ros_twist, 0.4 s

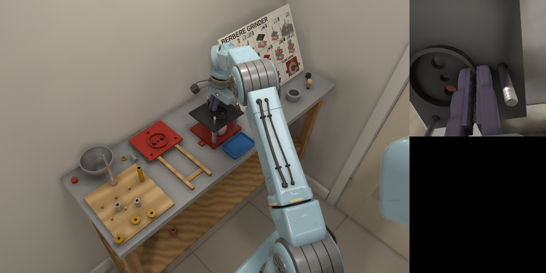R 628 -287 907, 0 25 -97, 100 -2 -1, 4. Base. Camera 19 331 1705, 49 -46 -74, -69 -73 0

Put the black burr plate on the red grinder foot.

twist: {linear: {x: 0.001, y: -0.004, z: -0.004}, angular: {x: 0.00, y: -0.01, z: 0.00}}
gripper: {position: 0.018}
cmd_vel: {linear: {x: 0.000, y: 0.000}, angular: {z: 0.000}}
